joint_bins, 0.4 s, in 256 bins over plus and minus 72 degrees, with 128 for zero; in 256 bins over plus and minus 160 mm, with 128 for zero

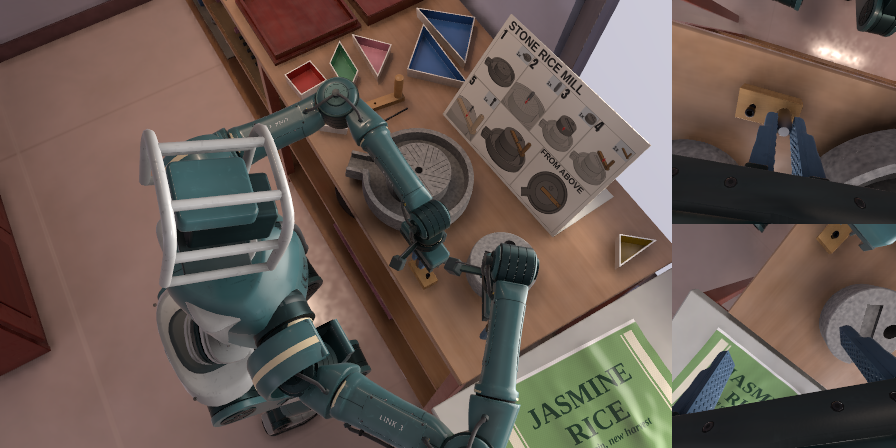R joints 118 61 -97 108 -71 102 -96, 405 -281 970, -1 0 -100, 58 82 0, 110. L joints 100 -3 -99 86 -79 81 -90, 385 -103 832, 0 0 -100, -3 100 0, 15. Torso joints 254. Base. Camera 42 -441 2027, 17 39 -91, 87 -48 -4

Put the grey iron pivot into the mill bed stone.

110 118 124 91 137 109 142 255 136 132 135 127 135 137 126 0 129 128 128 128
